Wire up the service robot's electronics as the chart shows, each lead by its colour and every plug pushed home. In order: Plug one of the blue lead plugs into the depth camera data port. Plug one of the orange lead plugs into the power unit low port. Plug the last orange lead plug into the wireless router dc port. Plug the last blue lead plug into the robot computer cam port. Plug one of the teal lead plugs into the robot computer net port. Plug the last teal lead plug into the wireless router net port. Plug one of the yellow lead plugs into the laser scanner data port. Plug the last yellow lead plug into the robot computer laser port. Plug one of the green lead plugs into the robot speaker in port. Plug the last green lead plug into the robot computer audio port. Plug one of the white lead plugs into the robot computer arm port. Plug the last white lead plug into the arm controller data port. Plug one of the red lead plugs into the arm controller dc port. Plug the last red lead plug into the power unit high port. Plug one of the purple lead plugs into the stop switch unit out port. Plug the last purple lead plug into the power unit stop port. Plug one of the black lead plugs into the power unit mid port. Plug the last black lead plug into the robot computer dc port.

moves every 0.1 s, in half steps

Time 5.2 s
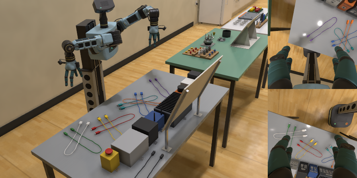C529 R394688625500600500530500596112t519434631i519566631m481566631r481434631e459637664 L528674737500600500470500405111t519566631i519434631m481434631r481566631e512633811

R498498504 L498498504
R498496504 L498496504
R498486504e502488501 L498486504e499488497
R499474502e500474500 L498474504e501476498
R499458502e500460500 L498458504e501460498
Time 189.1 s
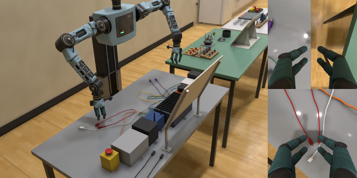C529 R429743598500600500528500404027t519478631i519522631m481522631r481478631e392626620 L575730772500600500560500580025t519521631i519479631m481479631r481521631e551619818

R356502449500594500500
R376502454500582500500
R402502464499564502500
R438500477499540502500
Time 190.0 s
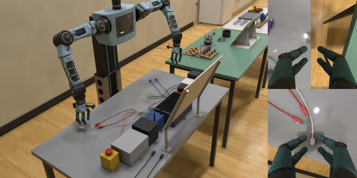C529 R407743590500600500478500402027t519478631i519522631m481522631r481478631e389621621 L575730772500600500560500580025t519521631i519479631m481479631r481521631e551619818

hold
hold
R499500502
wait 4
R500498504
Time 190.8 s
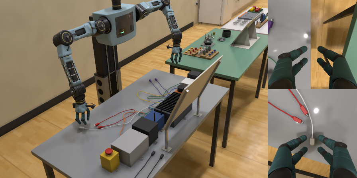C529 R407743590500600500478500402027t519478631i519522631m481522631r481478631e389621621 L575730772500600500560500580025t519521631i519479631m481479631r481521631e551619818

hold
hold
hold
hold
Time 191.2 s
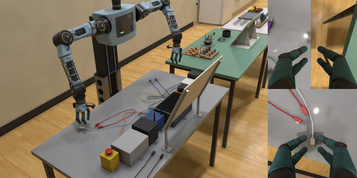C529 R407743590500600500478500402027t519478631i519522631m481522631r481478631e389620622 L575730772500600500560500580025t519521631i519479631m481479631r481521631e551619818

R500528500500504500500
R498556499500506500500
R499574502500506500500
R498572499500506500500i500499500m500499500r500501500
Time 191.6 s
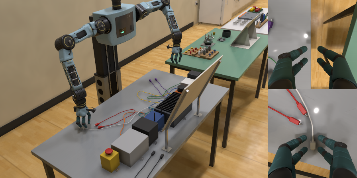C529 R407752590500600500475500403027t519478631i519522631m481522631r481478631e391627620 L575730772500600500560500580025t519521631i519479631m481479631r481521631e551619818

R498554499t500504499i500492498m500492498r500508498
R497534501t500504500i500495500m500495500r500505500
Rt500504500i500495500m500496500r500505500
Rt500503501i500497501m500497501r500503501
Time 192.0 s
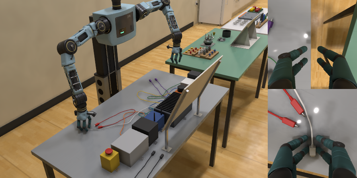C529 R407757590500600500474500403018t519482631i519516631m481517631r481484631e394633619 L575730772500600500560500580025t519521631i519479631m481479631r481521631e551619818

Rt500504500i500496500m500496500r500504500
R499504502t500504500i500496500r500505500
Rt500505500i500495500m500501500r500501500
Rt500504500i500496500m500501500r500500499
